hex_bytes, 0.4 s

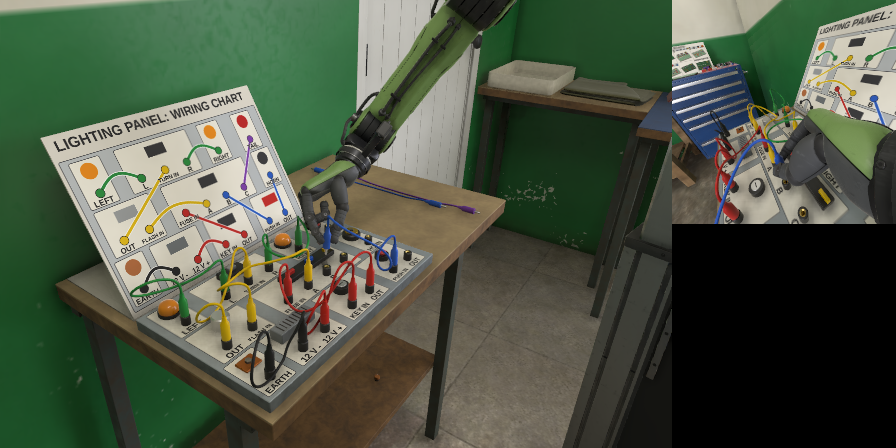R -13 421 753, 10 72 -68, -99 -2 -16, 0, tips 16 35 124, 17 57 125, 7 45 63, -10 43 56. Camera 1332, 0 47 88, 100 -1 0

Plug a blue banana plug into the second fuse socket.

7DD7F38367DF8468ECFFF800800800800800800800800800800800800
